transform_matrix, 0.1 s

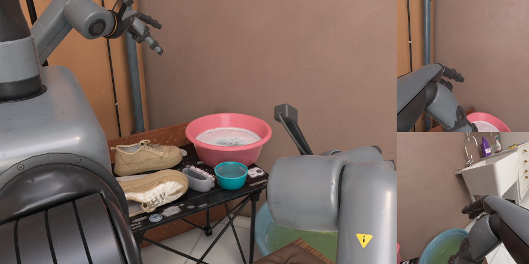R 465 -86 836, 32 78 -54, 94 -32 10, 96, tips 17 -13 122, 29 106 123, 6 107 125, -18 107 121. L 377 507 947, 77 4 -63, -23 -92 -33, 71, tips 17 13 122, 29 -105 124, 6 -44 75, -13 -40 67. Camera 86 -448 1124, 35 84 -42, 92 -40 -3
right matrix: 0.091 0.943 0.321 0.465 0.537 -0.318 0.781 -0.086 0.838 0.101 -0.536 0.836; gripper: 0.096; thumb: 0.017 -0.013 0.122; index: 0.029 0.106 0.123; middle: 0.006 0.107 0.125; ring: -0.018 0.107 0.121
left matrix: 0.594 -0.225 0.772 0.377 -0.399 -0.916 0.040 0.507 0.699 -0.332 -0.634 0.947; gripper: 0.071; thumb: 0.017 0.013 0.122; index: 0.029 -0.105 0.124; middle: 0.006 -0.044 0.075; ring: -0.013 -0.040 0.067

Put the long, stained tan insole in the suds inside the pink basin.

right matrix: 0.091 0.943 0.321 0.465 0.537 -0.318 0.781 -0.086 0.839 0.101 -0.535 0.812
left matrix: 0.595 -0.225 0.771 0.377 -0.398 -0.916 0.040 0.508 0.698 -0.331 -0.635 0.923; index: 0.029 -0.105 0.123
